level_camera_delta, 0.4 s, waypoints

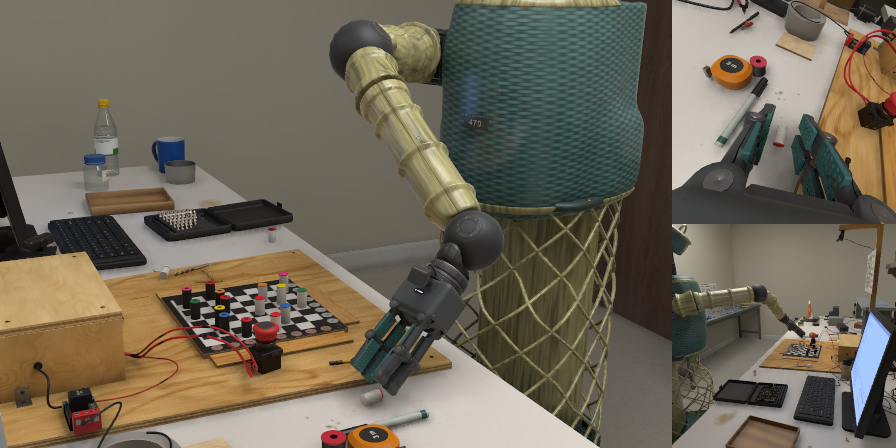R 66 526 1063, -59 67 -45, -61 -1 79, 34. Camera 562, 0 29 96, 100 -1 0

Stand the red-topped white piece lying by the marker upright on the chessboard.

R499517501500498500500
